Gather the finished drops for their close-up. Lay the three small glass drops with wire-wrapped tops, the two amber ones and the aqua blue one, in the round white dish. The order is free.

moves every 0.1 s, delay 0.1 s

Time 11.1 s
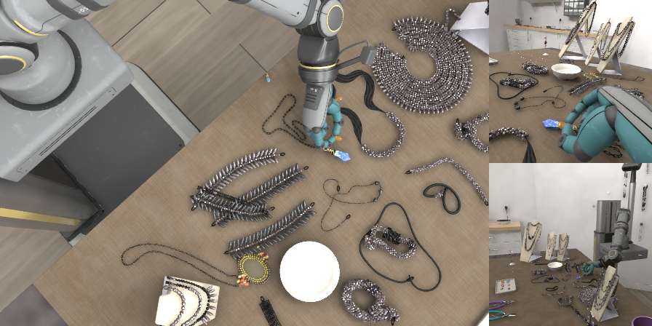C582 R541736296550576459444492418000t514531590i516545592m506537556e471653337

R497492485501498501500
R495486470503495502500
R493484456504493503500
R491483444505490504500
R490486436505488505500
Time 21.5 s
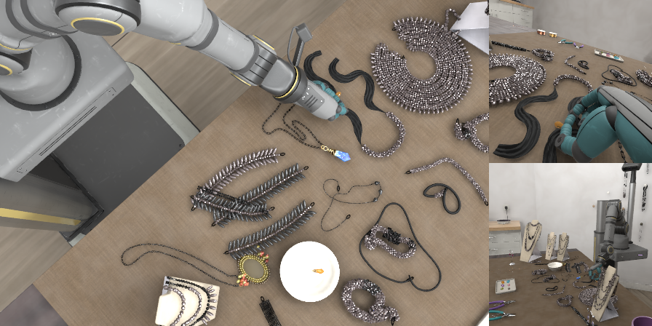C582 R543742316542586529561497421000t516530590i517539590m506537556e462639319

R499481498i500497498
R499480497t500504499
R500485498
Ri499499499
hold
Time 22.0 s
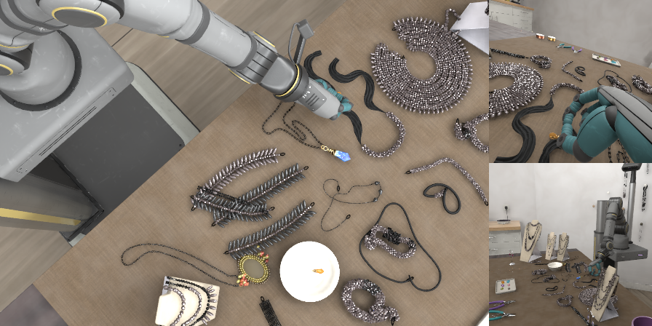C582 R543736315543586529561496421000t515531590i518539590m506537555e459635320

hold
R500499500
hold
R501500501500501501500
R505503506498504502500t500501499i500501499m500500501
R509506512496507503500t500498500i499507500m500500504
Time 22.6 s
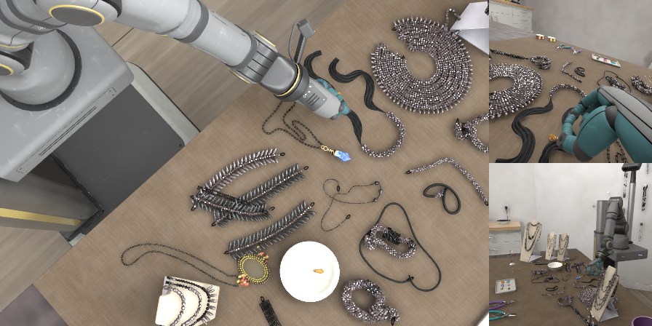C582 R543735315542586529561497421000t515532590i517541591m506537555e459635321

R511513514495510505500t499495501i498511501
R511519514495510505500t500495501m499499506
R507521510496508504500m499500504
R504518506m500499503
R500511502m500500502
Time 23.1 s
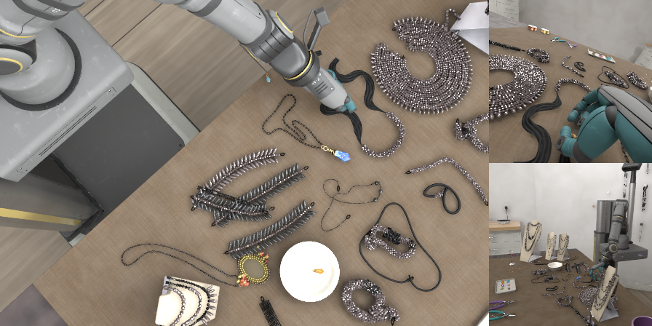C582 R547741319540589520552496415004t515527591i515551592m505536561e463640331

R498506500
R496502499m500501501
R494502498t499500500
R493501497
R493501496
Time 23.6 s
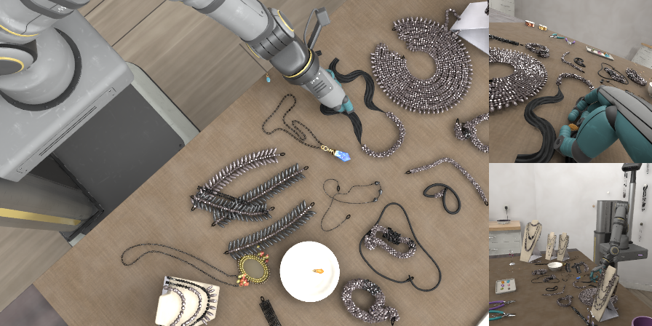C582 R546743319540590518551495414004t516527590i515552592m505536563e464641332

R494501496
R494501496t498499501
hold
Rt497498501
hold
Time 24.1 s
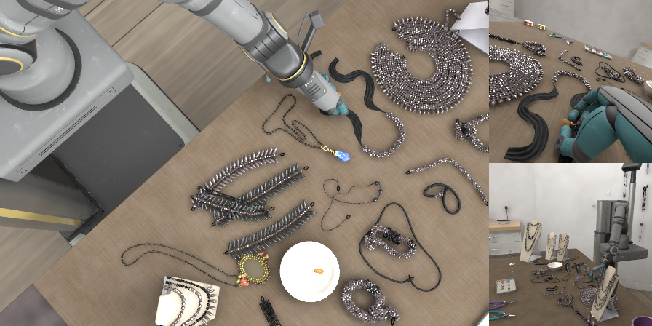C582 R544743318540590518551495414004t516528590i515552592m505537563e464640331

hold
Rt497498501
hold
R498501499
hold
R498502499
Rt497498501
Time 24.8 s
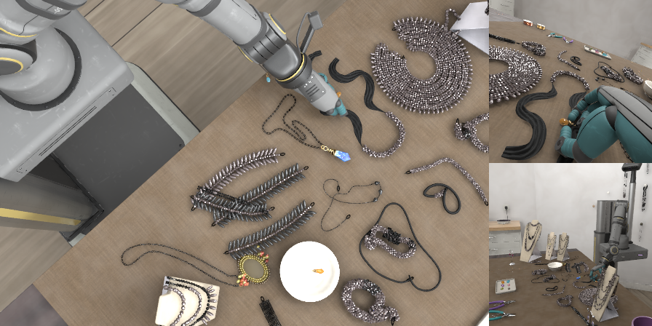C582 R543743317540590518551495414004t515527590i515552592m505537563e463640331

hold
Rt497497501
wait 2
Rt499503501i501495500
Rt500503501
Ri501495500
Rt499503500i500495499
Rt499503500i500495499
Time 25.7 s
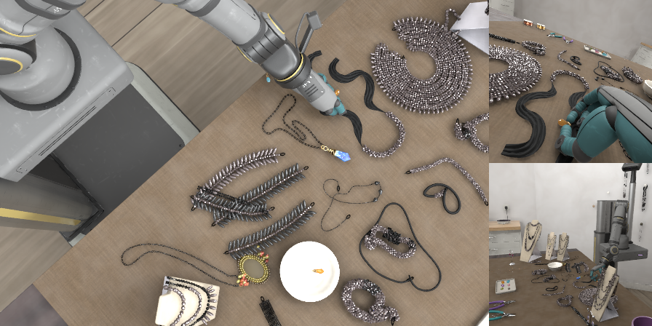C582 R543743317540590518551495414001t515529590i516548592m505537563e463640331

Rt499503500i500495499
Rt499503500i501496499
Rt499501499i500498499m500500499
Rt500504498i501496497m500500497
hold
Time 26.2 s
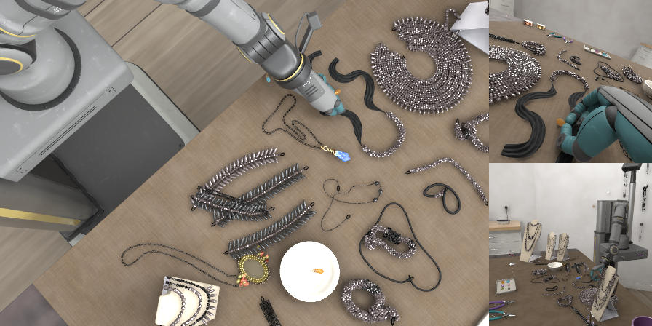C582 R543743317540590518551495414000t516530590i516544592m505537563e463640331

Ri501496498m500500497
Rm500500497
R501499500
R500496500
R500491500m500500497
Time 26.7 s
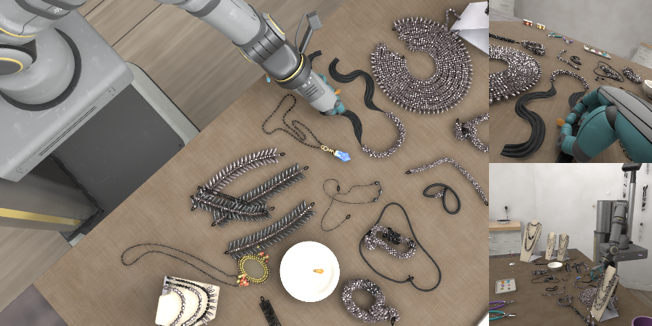C582 R543743317540590518551495414000t516530590i516544592m505537558e463640331

R500486500i500497498
R500482499t500503499
R500480497m500501498
R499482497
R499488498
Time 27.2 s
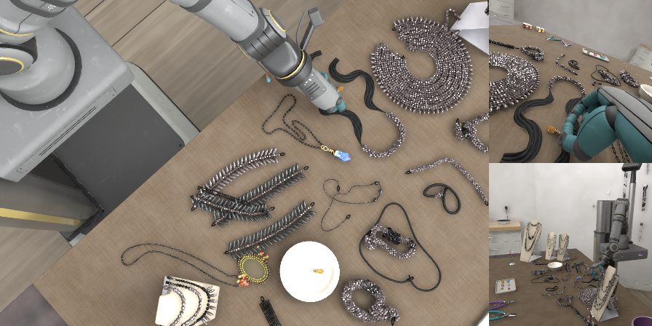C582 R543738317540590518551495414000t515533589i516542590m505537555e460637331

hold
hold
hold
hold
R502503502502498498500t500502499i500498499m500499501
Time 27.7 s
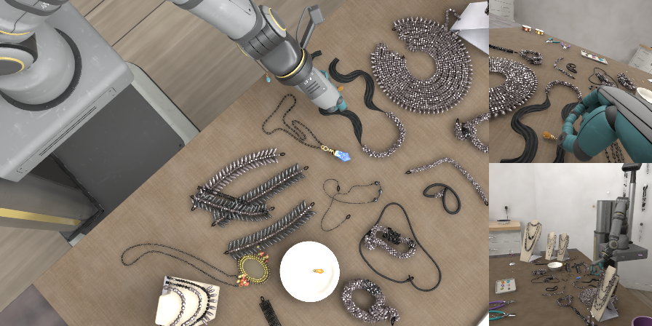C582 R542735316540590518551495414000t515533589i516542590m505538554e459635331

R503507504504496496500t500499500i500503500m500498503
R504512506507493493500t500495501i499509501m500497505
R504514508509491491500t500494501i499510501m500501505
R503516508509491492500i499508501m500501504
R503516507508492493500m500501504
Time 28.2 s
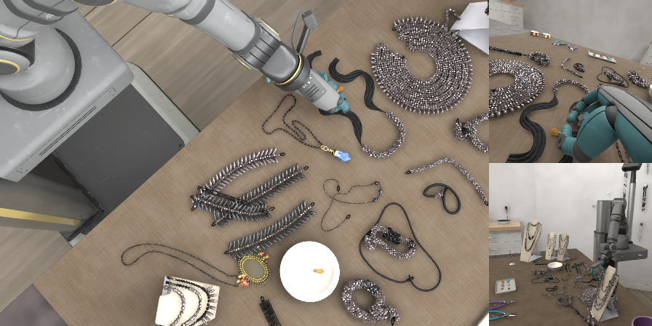C582 R544739318545585527557497418002t515528590i515550591m506536559e461637327

R502514505
R501511503503497497500
R500507501
R500504501
hold
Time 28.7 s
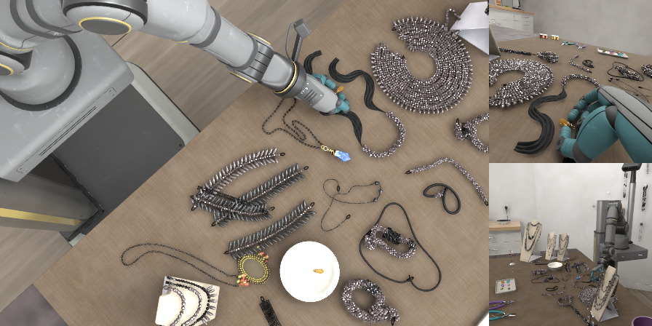C582 R544743320547581535561498421005t515527590i515553592m506536562e464640320

Rt499499500
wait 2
Rt499503501i500497500
R500501500t499504501i500495500
hold
Rt499503500i500495500
Rt499503500i501495500
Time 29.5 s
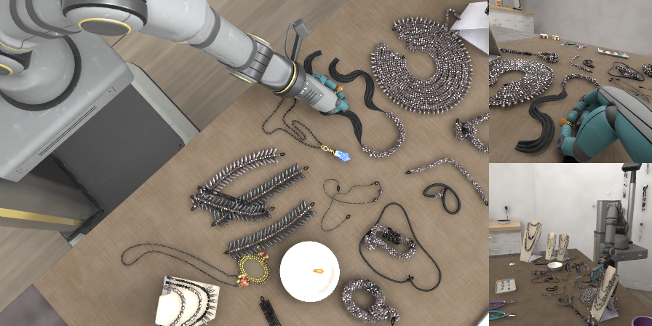C582 R544743320547581535561498421001t516529590i515549592m506537562e464641320

Ri501495500
Rt499503500i501495499
Rt499500499i500499499
Rt499503498i500496497m500500498
Rt500504498m500500497
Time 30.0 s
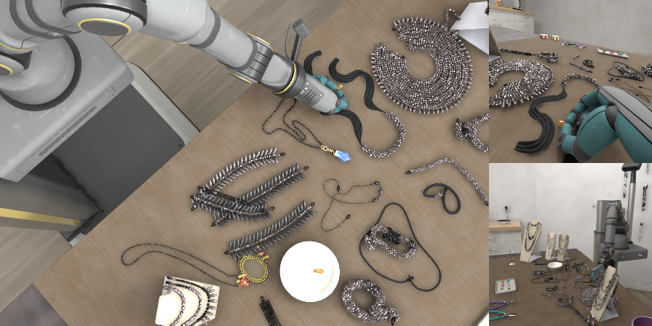C582 R544743320547581535561498421000t515531591i516545592m506537562e464641319

hold
Rm500500497
R500500500m500500497
R501497500
R501493500
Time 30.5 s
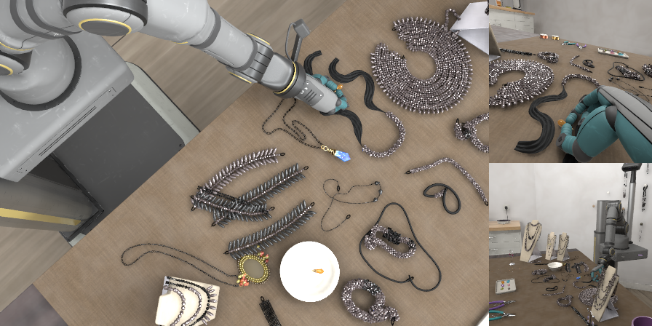C582 R544743320547581535561498421000t516531590i516545592m506537558e464641319

R501488499t500503499i501497499m500500498
R500485499
R500481498m500500499
R500480497m500500501
R500484497
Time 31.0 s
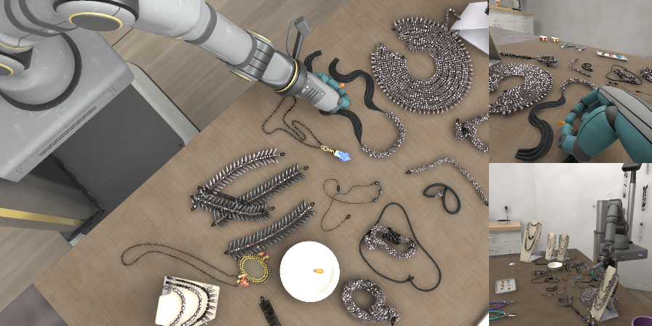C582 R544739320547581535561498421000t515531591i516544592m506537556e462638320

hold
hold
hold
hold
R499496493500500501500
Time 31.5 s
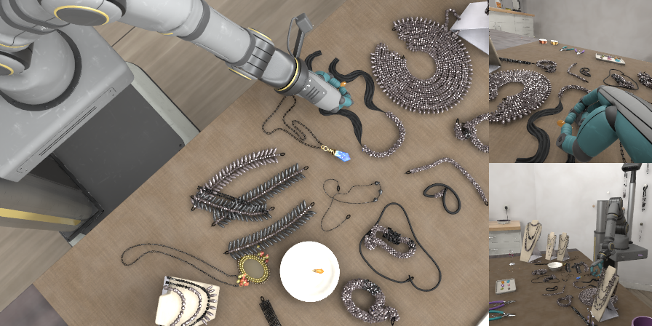C582 R544735319547581535561498421000t515531591i516544592m506537557e459635320

R497492483500501501500
R494487467499502503500
R492485453498503504500
R490484442496503505500
R489486435496504506500
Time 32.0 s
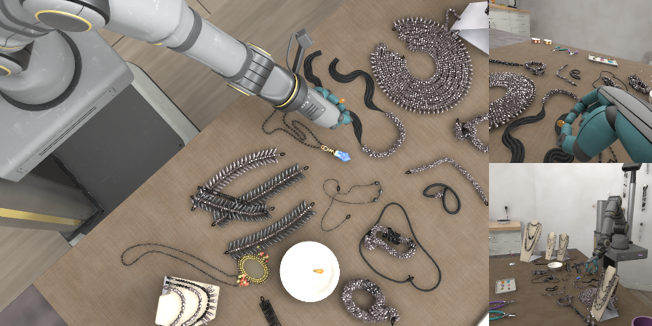C582 R542731308545583533560499420000t515531591i516544592m506537557e456633318

R488487432496505507500
R488488431496505507500
R488490430495505507500
R488491430495505508500
R488494430495505508500
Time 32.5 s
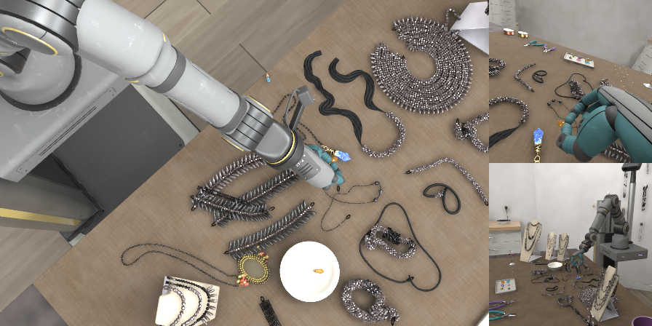C582 R538727281540588525555499416000t515531591i516544592m506537557e452631311

R488495430496505508500
R488498429496505507500
R488503430497505506500
R488515436497504505500
R489527446
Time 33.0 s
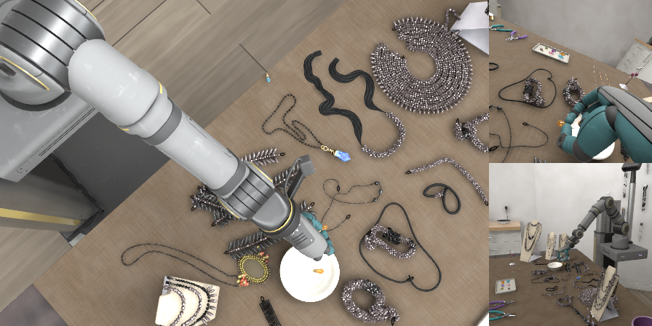C582 R533726253532593518549500413000t515531591i516544592m506537557e452634303

R492535462
R496535478499501501500
R498529490
R499521496
R500513499
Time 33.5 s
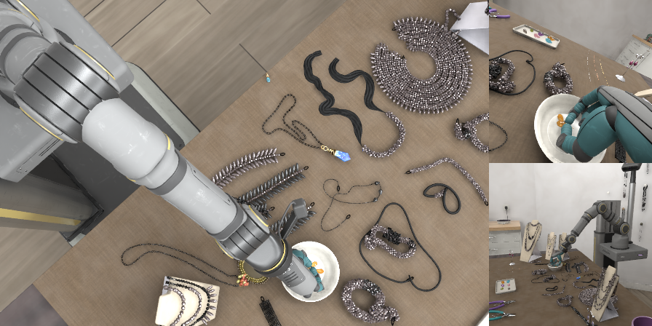C582 R530739241529594517548501412000t515531591i516544592m506537557e454643291

hold
hold
hold
Rt501502499i500498499
Rt500501500i500499500
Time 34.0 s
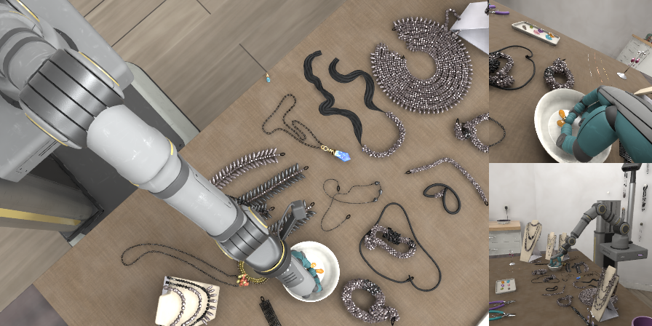C582 R530741240530594516547500412000t515531591i516544592m506537557e455645290

R500500501t500499500i500501500
Rt500498500i500502500
Rt500497500i500503500
Rt500496500i500506500m500500501
Rt499498500i499505500m500500503
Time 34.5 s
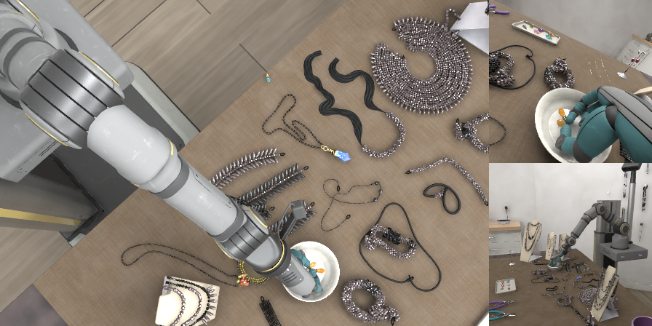C582 R530741240530594516547500412000t515529591i516547592m506537557e455645290

Rt499500500m500500504
Rm500500504
hold
R500498501
R501492501
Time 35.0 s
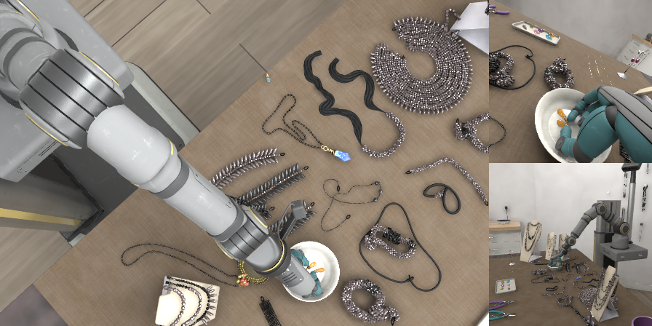C582 R530741240530594516547500412003t514528591i515551592m506537561e455645290

R500483501
R499469506500499500500
R497459513501497499500
R494455527501490498500
R490458541502484497500
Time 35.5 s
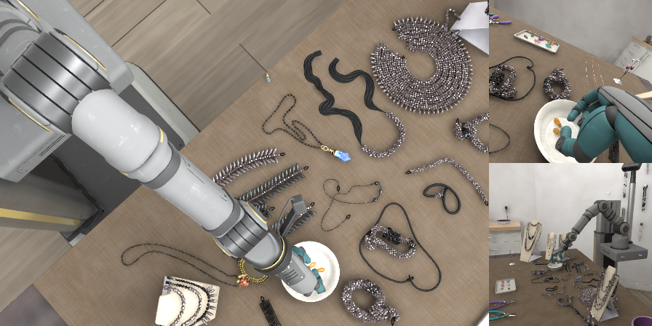C582 R529731243530594517549500413003t514528591i515551592m506537562e452640293

R488468552503479497500
R488479559503476497500
R489489560503475497500
R489496559504474496500
R489500557504474496500
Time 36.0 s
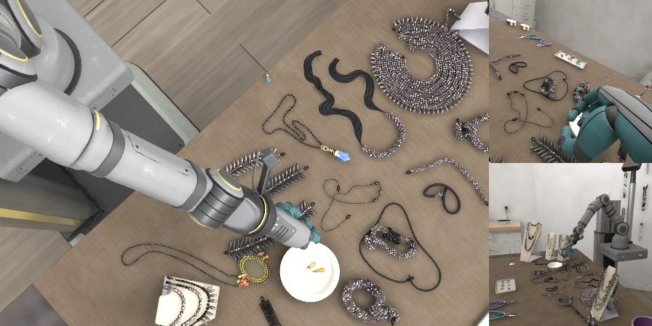C582 R525722264527592528571501430003t514528591i515551592m506537562e436631291

R489502555505474496500
R489503554505474496500
R489506554506474497500
R488508554506474497500
R488510554506474498500
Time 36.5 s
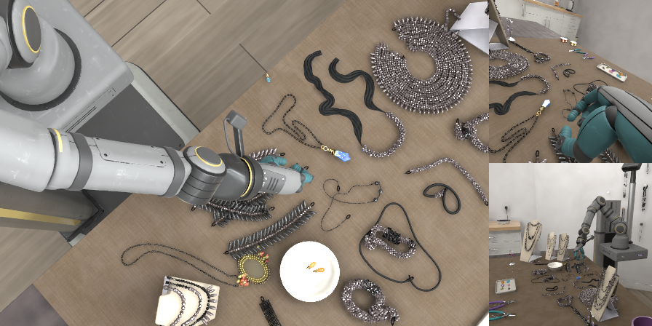C582 R519724288517588543592501462003t514528591i515551592m506537562e423637279

R488513555506475498500
R487515557506475499500
R487518559506476499500
R488520558505477499500
R490519549504482499500
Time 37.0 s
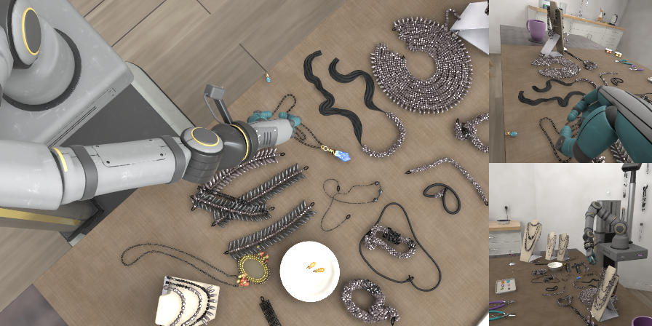C582 R514729308504585553600501491003t514528591i515551592m506537562e422645272

R492516538503486500500
R495510524
hold
R500502505
hold
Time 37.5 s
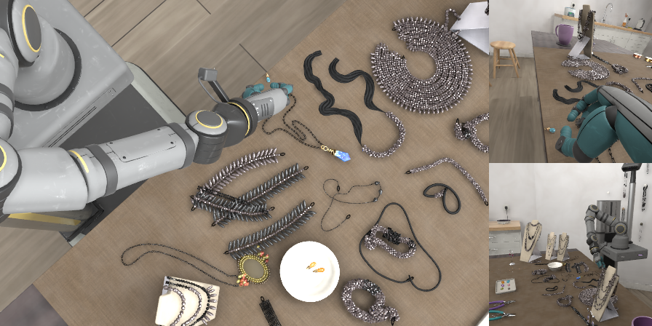C582 R512734321496583555600500506003t514528591i515551592m506537562e427652268

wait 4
R501500501
hold
hold
hold
R501504507499498500500t500498500i499502500
R502510513498497500500
R502518518497496500500
